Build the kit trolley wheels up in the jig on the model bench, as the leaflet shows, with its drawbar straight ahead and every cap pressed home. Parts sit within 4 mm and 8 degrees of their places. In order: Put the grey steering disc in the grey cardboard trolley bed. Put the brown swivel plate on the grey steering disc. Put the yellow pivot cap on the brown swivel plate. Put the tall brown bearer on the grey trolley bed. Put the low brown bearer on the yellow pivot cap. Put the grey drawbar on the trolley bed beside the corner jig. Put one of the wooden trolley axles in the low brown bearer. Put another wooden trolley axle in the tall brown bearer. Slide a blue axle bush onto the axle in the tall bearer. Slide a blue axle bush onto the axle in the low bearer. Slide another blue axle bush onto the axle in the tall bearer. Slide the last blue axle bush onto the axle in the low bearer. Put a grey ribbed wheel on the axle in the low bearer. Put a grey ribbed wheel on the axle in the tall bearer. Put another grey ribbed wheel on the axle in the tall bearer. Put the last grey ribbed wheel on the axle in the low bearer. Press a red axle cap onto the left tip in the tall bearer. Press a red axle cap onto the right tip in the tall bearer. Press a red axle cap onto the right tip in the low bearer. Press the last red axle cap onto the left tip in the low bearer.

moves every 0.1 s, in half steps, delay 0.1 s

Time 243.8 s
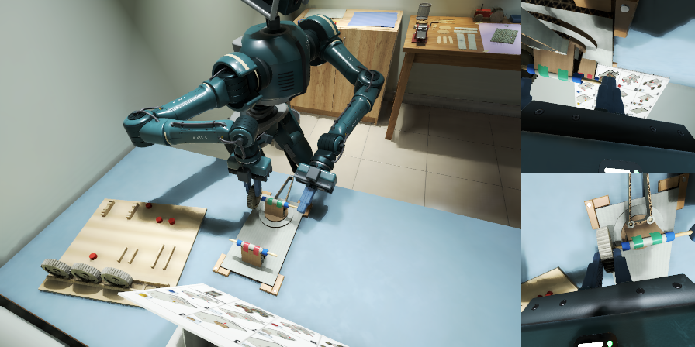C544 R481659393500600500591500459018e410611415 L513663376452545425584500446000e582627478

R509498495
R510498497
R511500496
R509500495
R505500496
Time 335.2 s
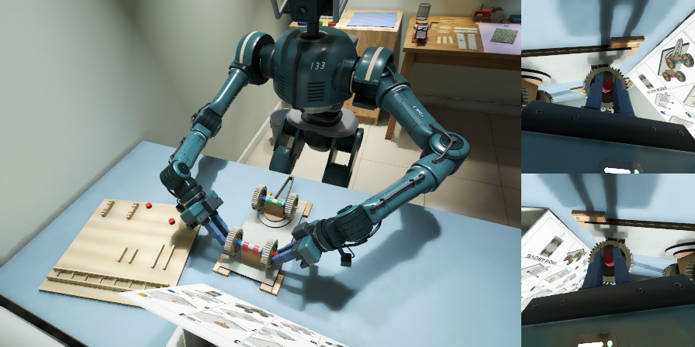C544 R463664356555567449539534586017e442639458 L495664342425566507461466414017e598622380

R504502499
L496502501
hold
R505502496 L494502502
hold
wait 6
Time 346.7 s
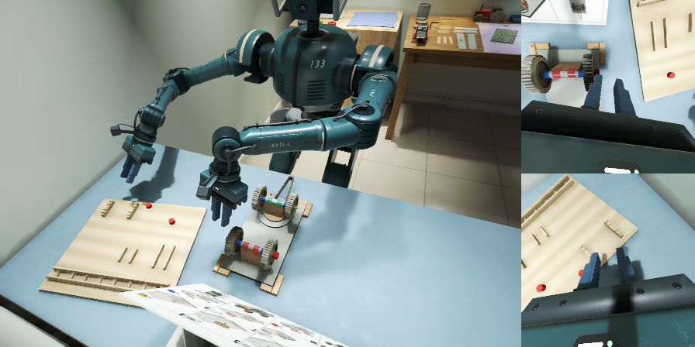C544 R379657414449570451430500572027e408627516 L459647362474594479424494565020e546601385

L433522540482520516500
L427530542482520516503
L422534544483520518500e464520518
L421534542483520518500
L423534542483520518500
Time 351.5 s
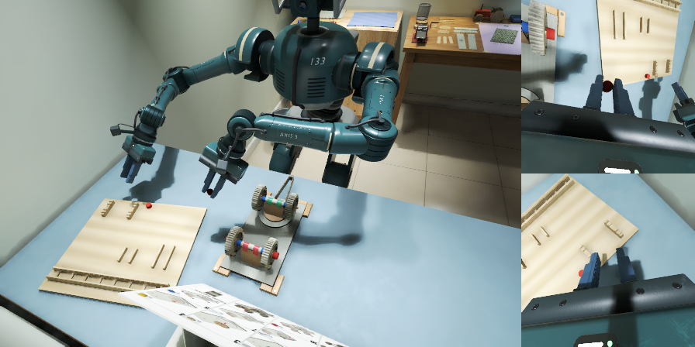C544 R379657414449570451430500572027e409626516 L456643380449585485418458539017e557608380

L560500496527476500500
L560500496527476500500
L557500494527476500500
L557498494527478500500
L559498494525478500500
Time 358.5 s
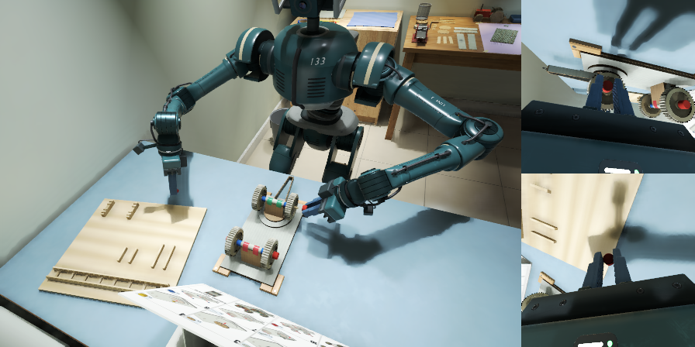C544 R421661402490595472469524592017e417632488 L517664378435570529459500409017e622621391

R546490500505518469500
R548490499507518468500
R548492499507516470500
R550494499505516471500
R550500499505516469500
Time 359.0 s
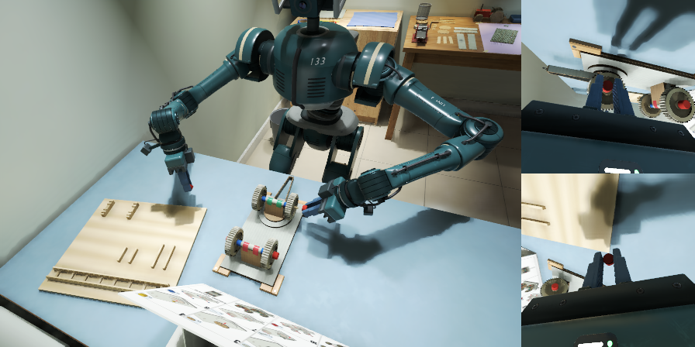C544 R433659402512596477491524597017e419634484 L517664378435570529459500409017e622621391

R552504498505518469500
R553506496505518469500
R553504496505516469500
R551506496505516469500
R551504496505518469500
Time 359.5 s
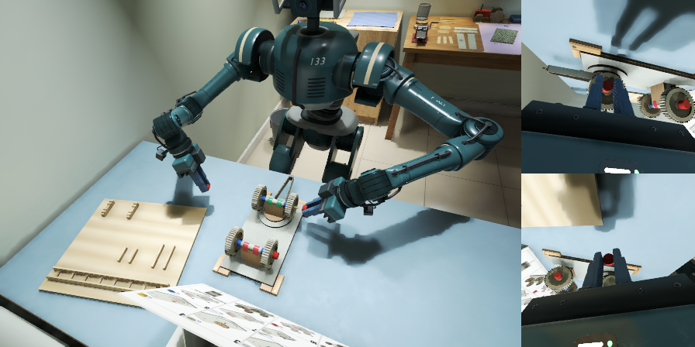C544 R447660401535591477513519597017e423640482 L517664378435570529459500409017e622621391

R553504494505518471500
R551504494505516471500
R551504494505516469500
R551504496505516469500
R553504494505518469500
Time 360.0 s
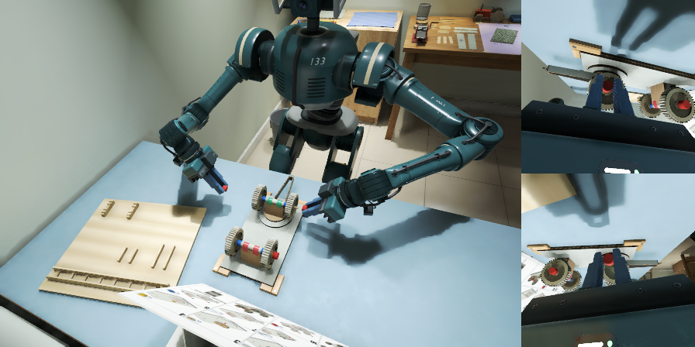C544 R461661399555579474532508594017e428648482 L517664378435570529459500409017e622621391

R552506492505516471500
R553510487504510480500
R551514483501506489500
R545514483
R532510488
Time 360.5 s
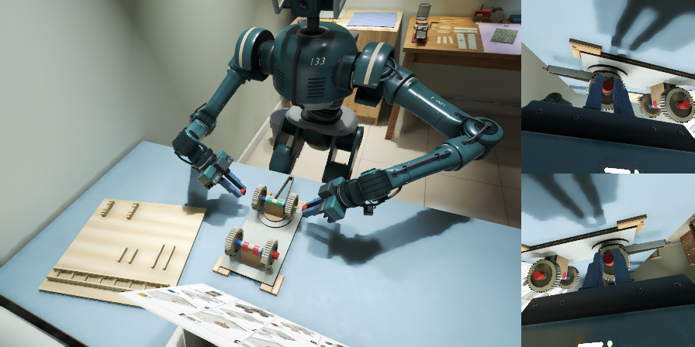C544 R474664396565571471541500591017e434654481 L517664378435570529459500409017e622621391

R517506493
hold
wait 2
R500500500 L497500499
R502500499 L495500497
R506498498 L493500498
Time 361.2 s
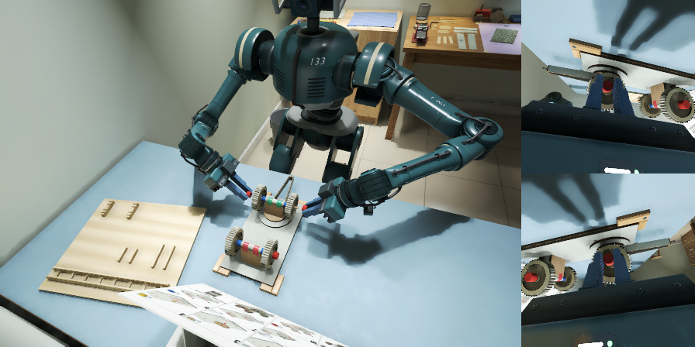C544 R476664395564571471541500591017e435654480 L517664378435570529459500409017e622621391

R508498498502502499500 L493500498500502500500
R507498496 L491500499
R505500496 L489498499500502500500
R503500497
R504500499 L496500499
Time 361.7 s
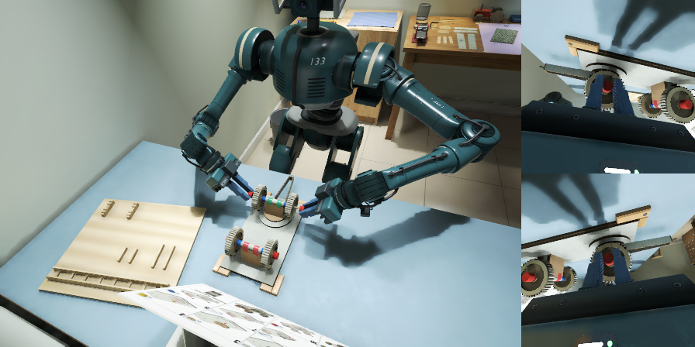C544 R478664394564571471541499591017e435654479 L515664378435570530458500409017e619622390

L497500499
hold
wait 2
R500500500 L498500501
R502500499 L497500503
R503500497 L497500505
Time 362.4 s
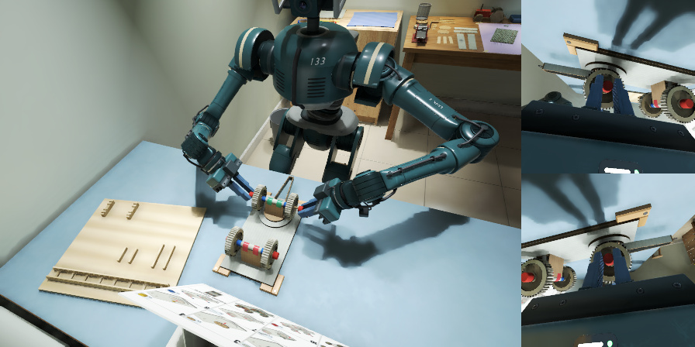C544 R478664394564571471541499591017e436654479 L514664378435570530458500409017e619622389

R503502497501500502500 L497500503
R504500499 L497500503
R504500499 L496500501
R504500499 L496500501
R503500497 L496500501
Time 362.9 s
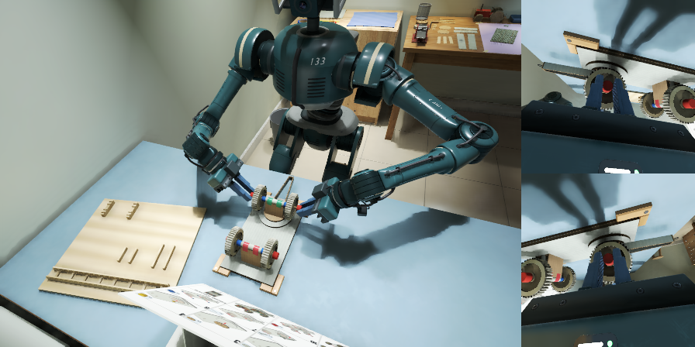C544 R479664394564571471542500591017e436654478 L513664378435570530458500409017e619622389

hold
hold
hold
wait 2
R501500502 L498500501
hold
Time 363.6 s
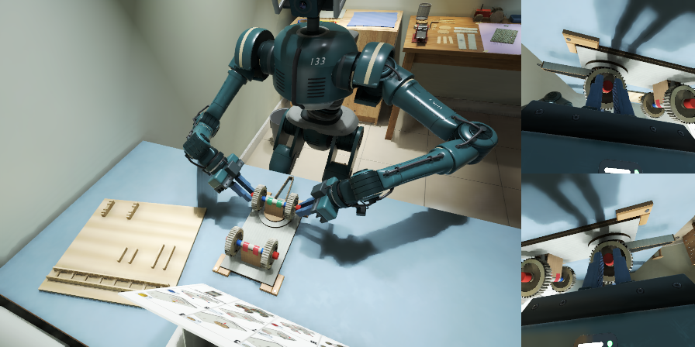C544 R480664393564571471542500591017e436654478 L513664379435570530458500409017e618623389

L497500503
R502500499
hold
L498500501
R502500499
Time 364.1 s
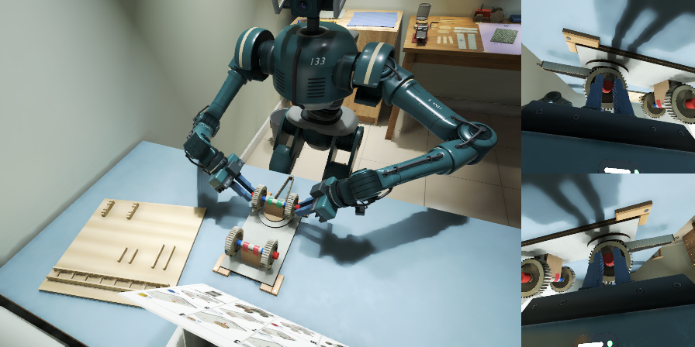C544 R480664394564571471542499591017e436654478 L512664379435570530458500409017e618623389

L498500501
hold
hold
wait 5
R503500501 L498500501
hold
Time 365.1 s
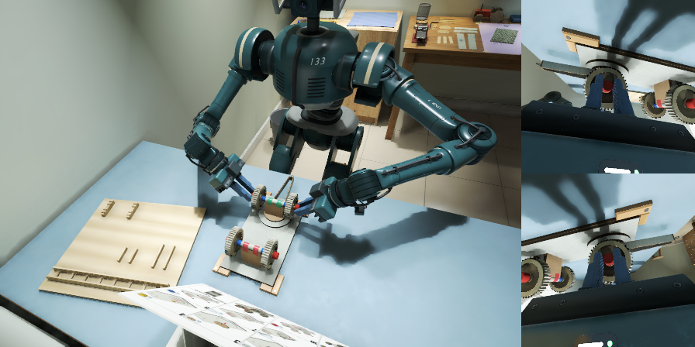C544 R480664394564571471542500591017e436654478 L512664379435570530458500409017e618623389

R502500499 L499500503
hold
hold
hold
hold
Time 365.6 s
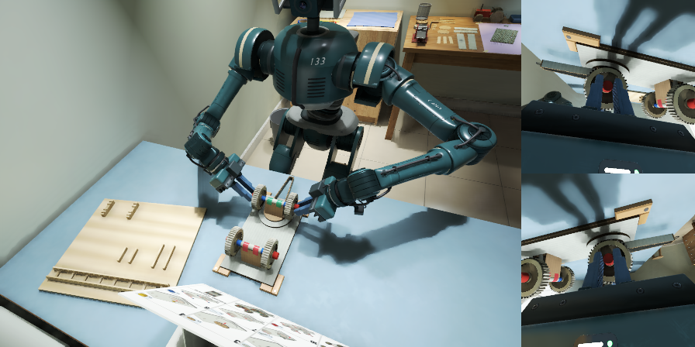C544 R481664393564571471542500591017e436654478 L512664380435570530458500409017e618623389

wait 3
L497500499
R501500497
L498500501
L498500501
L496500501
hold
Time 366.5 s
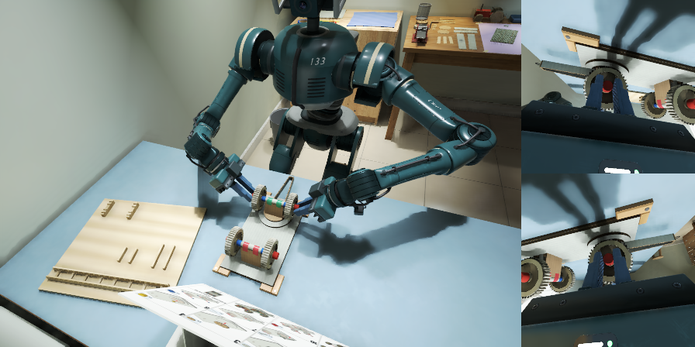C544 R480664393564572471542499591017e437654478 L511664379436571530458500409017e617623389

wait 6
L498500501
R502500499
R500500500499500498515 L500500500500500500515
hold
hold
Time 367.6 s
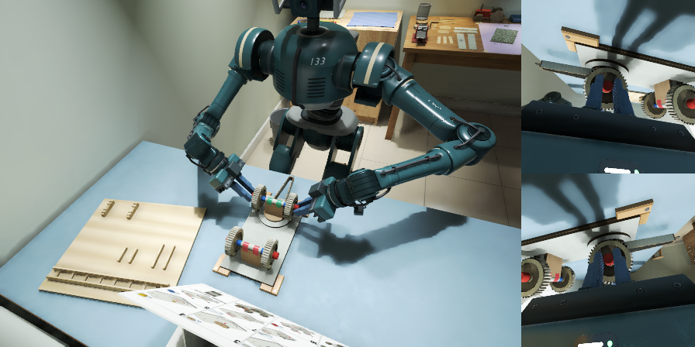C544 R480664393564571471542499591023e437654478 L511664379436571530458500409025e617623389

hold
hold
hold
R489496506 L509496495
R478490511501500502504 L522490489500500500504
R464480518501502504500 L536480482499500498500
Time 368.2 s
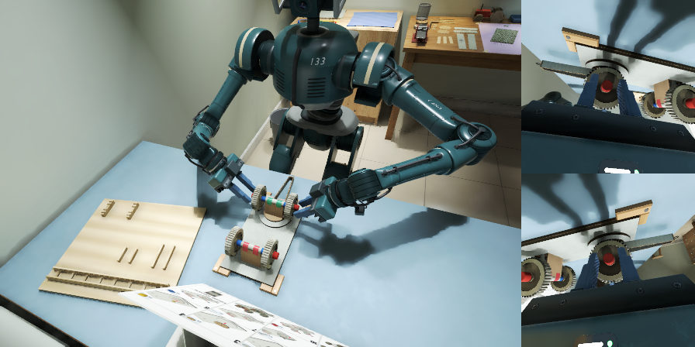C544 R478663394564571471542499591036e435654479 L513663378436571530458500409034e619622389

R455470523502504506516 L546470479499498496518
R452458528505508509500 L550458480496492489500
R457450529509510514523 L549450482494490483523
R457446531510512518500 L549444482493488479500
R455446531511512520523 L548446480493488479523e515466508
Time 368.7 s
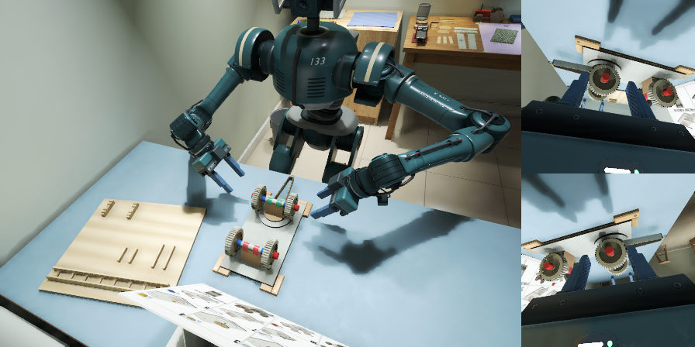C544 R467652401554579471548500588068e428647482 L526652373442578523464501407068e625615392

R455446531512512519500e463446503 L548444480493488479500
R457446529512512517519e458436507 L548444480493488479519e510474505
R462454527509510516500e459436511 L543452484494488481500
R467456523507508515508e466438513 L536456486495490485507
R476472518506506511500e476454512 L527472491496494489500
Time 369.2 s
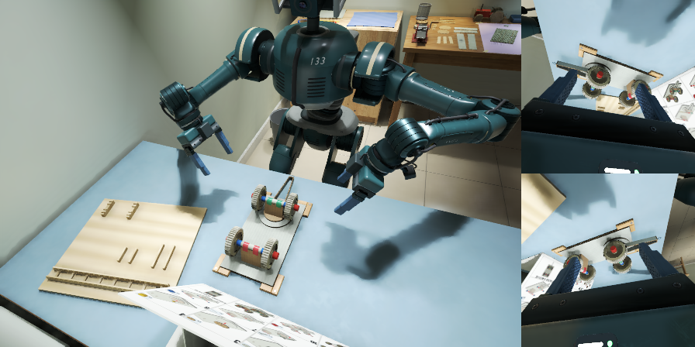C544 R456639409538589473557501582100e418631484 L538638369455588512475501403100e628609394

R485480511504504505500 L517480494498496492500
R491490505503502501500 L508490498
hold
hold
hold
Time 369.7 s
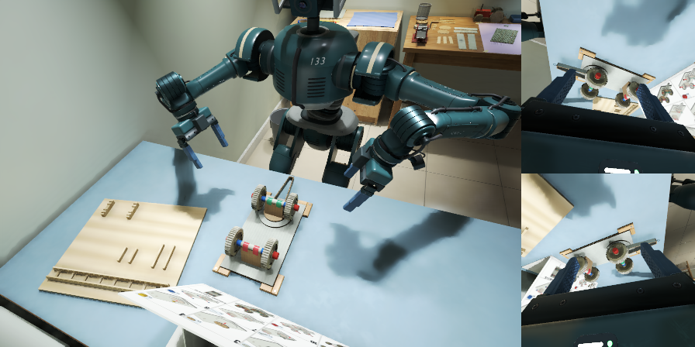C544 R453636410535590474559500581100e416628485 L540636368457590511477500403100e628608394

hold
hold
hold
hold
hold
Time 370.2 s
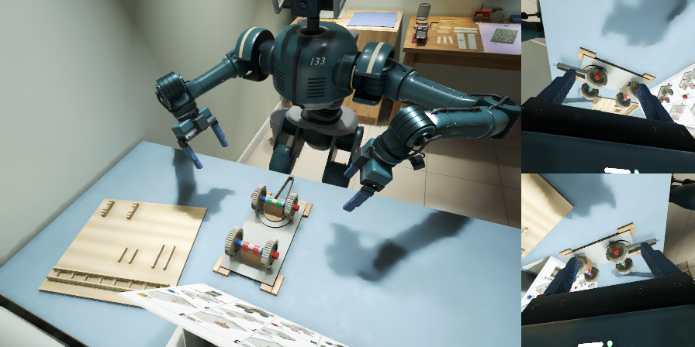C544 R454636410535590474559500581100e416628485 L540636368457590511477500403100e628608394

hold
hold
hold
hold
hold
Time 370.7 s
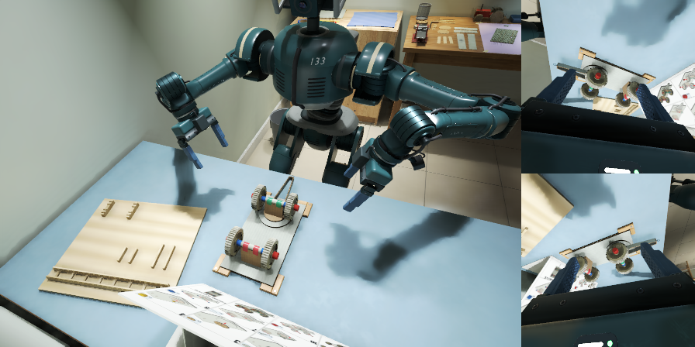C544 R454636410535590474559500581100e416628485 L540636368457590511477500403100e628608394

done
